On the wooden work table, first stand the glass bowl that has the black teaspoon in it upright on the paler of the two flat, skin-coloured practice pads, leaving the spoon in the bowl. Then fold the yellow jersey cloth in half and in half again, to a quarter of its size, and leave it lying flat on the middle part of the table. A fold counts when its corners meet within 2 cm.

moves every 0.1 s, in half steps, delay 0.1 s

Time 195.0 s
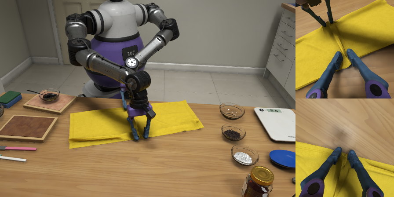C532 R499650422506598480404500473014e434590483 L484648466501558419400500499010e532589569

R500508498500500500495 L500508500502500500495
R498508498500500500495
hold
R500506500
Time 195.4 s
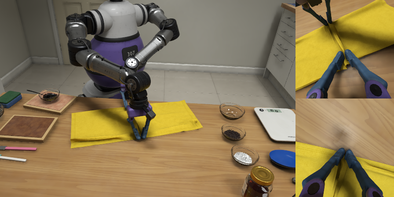C532 R499650422506598480404500472003e434590483 L485648466501558419400500499003e532589569

hold
R500504498 L500506500
R500492498 L500494500
R500476498 L500478500
R498454500 L498454500
R498438500 L498438502
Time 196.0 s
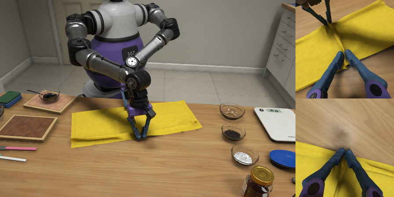C532 R499648422506598481404500473003e434589483 L485646466501559419400500499003e532587569

R492436501498502502500 L496434502
R486436501498504502500 L492434503498502500500e504456502
R478438502498506500500 L486432505494502500500e504458504
R472438504498508500500 L484432505494502500500e502462504
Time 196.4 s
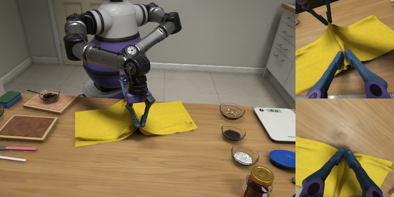C532 R497634422505598479403499474003e431583482 L483632467500558419400500499003e534578570

R465440505496510500500 L480434504494502500500e498464504
R459440505496512500500 L477436506494502500500e496466504
R457442505496512500500 L477440506492502501500e500470506
R459442505496510500500 L479442506492502501500
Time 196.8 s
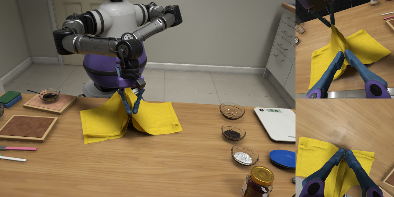C532 R490620423504597476402499481003e422577481 L479617468499554416400500501003e534570571

R459442507496510500500e460470501 L479442506494502500500
R457440507496512500500 L479444506494504500500
R456440505496512500500 L479442506492504501500
R457442505496512500500 L481442507492502501500
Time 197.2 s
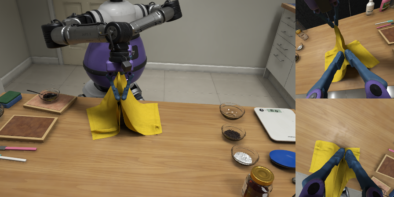C532 R479605424502596472400499491003e411570481 L474603470497549413400500503003e533563572

R459442507496512500500 L479444506494502500500
R459440507496512500500 L477442506494502500500
R457442505496512502500 L479442506492502499500
R459444505496510502500 L479444506492502499500e489472507
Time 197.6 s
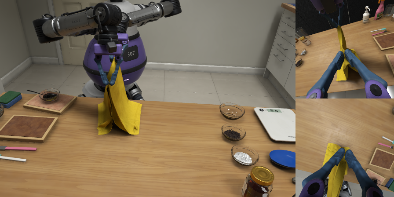C532 R470592426500595469400500500003e404565482 L469590471496544410400500505003e531557574

R468454503496508500500 L482456505494502502500e491476507
R476468504498506500500 L488468503496502502500
R488484501 L494484502
hold
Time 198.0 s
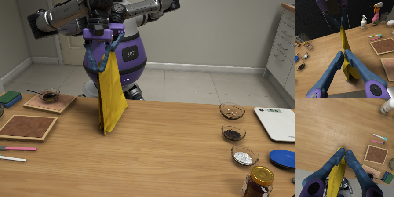C532 R464583426498594466400500505003e401563483 L466581472494541409400500506003e530554574

hold
hold
hold
hold
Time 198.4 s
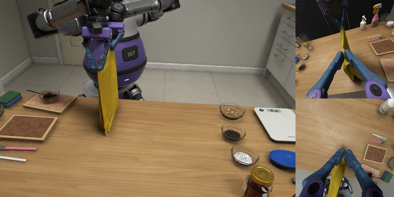C532 R463583426498594466400500506002e401563483 L466581472494541409400500506003e530554575

hold
R502502500
hold
R500500500
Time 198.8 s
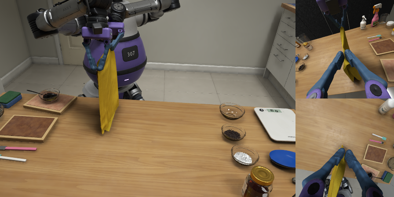C532 R463583426498594467400500506002e402563483 L466581472494541409400500506003e530554575

hold
hold
hold
hold
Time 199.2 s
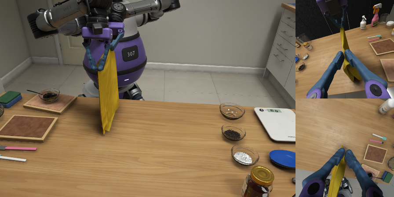C532 R463583426498594467400500506002e402563483 L466581472494541409400500506003e530554575

hold
hold
hold
hold
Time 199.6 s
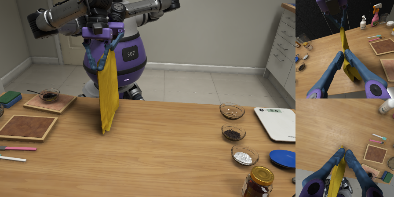C532 R463583426498594467400500506002e402563483 L466581472494541409400500506003e530554575

hold
hold
hold
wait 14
R514506501502500500500 L514506501506500498500
